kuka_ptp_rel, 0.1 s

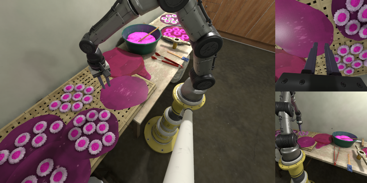R joints -32 22 16 88 0 55 54, 384 245 173, -1 0 -100, 38 93 -1, 18. Camera 41 441 635, 33 -46 -82, -82 -58 0

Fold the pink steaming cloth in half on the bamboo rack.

PTP_REL {A1 0.35, A2 2.75, A3 0.48, A4 -1.86, A5 0.08, A6 -1.58, A7 3.16}
